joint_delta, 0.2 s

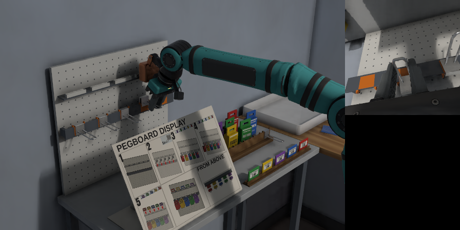R joints -20 9 80 -6 63 12, 813 252 1075, 47 8 -88, -16 99 0, 21. Camera -416 1041 1672, 75 -53 -40, -57 -82 0

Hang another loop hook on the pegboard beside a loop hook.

R500498521499482502490
